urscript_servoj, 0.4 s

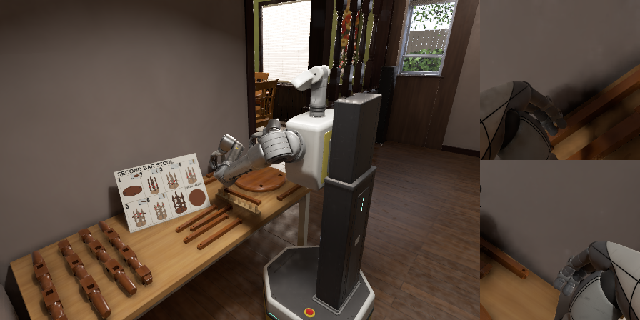R joints 25 46 -28 118 20 -76 48, 661 -294 746, 20 0 -98, 98 0 20, 46, tips 14 20 134, 25 82 135, 6 82 135, -11 83 131. L joints 55 7 -50 70 15 -78 61, 753 -44 669, 0 0 -100, -100 -1 0, 46, tips 14 -20 134, 25 -82 135, 6 -82 135, -11 -83 131. Torso joints 541. Base. Camera -511 1034 1411, 65 -65 -39, -72 -69 -4
servoj([0.4438, 0.8014, -0.4855, 2.0600, 0.3549, -1.3206, 0.8316]) # right
rq_move(142) # right
set_thumb([0.014, 0.020, 0.134]) # right
set_index([0.025, 0.082, 0.135]) # right
set_middle([0.006, 0.082, 0.135]) # right
set_ring([-0.011, 0.083, 0.131]) # right
servoj([0.9557, 0.1256, -0.8779, 1.2233, 0.2590, -1.3623, 1.0577]) # left
rq_move(142) # left
set_thumb([0.014, -0.020, 0.134]) # left
set_index([0.025, -0.082, 0.135]) # left
set_middle([0.006, -0.082, 0.135]) # left
set_ring([-0.011, -0.083, 0.131]) # left
set_torso([0.541])
set_base([0.000, 0.000, 0.0000])

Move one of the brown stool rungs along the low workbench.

rq_move(141) # right
set_middle([0.006, 0.082, 0.136]) # right
servoj([0.9424, 0.1201, -0.8862, 1.2065, 0.2475, -1.3395, 1.0630]) # left
set_thumb([0.013, -0.020, 0.134]) # left
set_middle([0.006, -0.082, 0.136]) # left
set_ring([-0.011, -0.082, 0.131]) # left
set_base([0.000, 0.000, 0.0001])
